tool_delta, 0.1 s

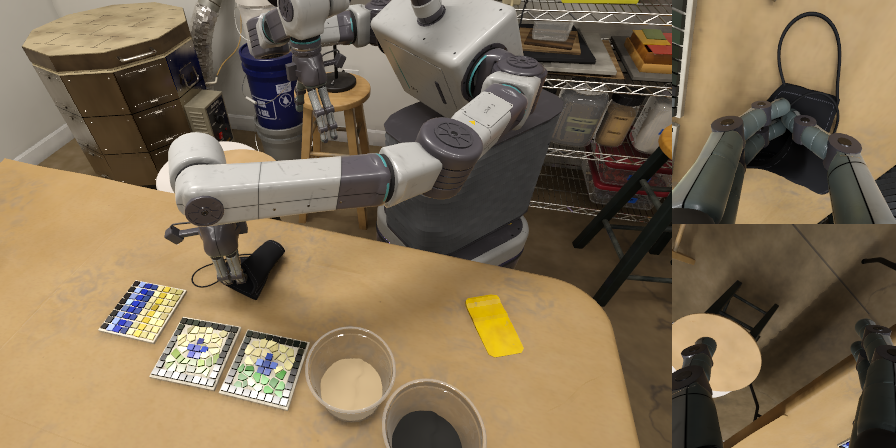R -72 446 796, 0 100 0, 48 0 -88, 126, tips 0 -75 146, 12 74 147, -12 74 147. L -207 550 449, 0 100 0, -15 0 99, 0, tips 0 6 147, 12 -3 147, -12 -5 148. Camera 1310, -3 70 72, 100 5 0

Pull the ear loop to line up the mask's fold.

R500500500 L501500495500500500501t500495498i500504498m500506498
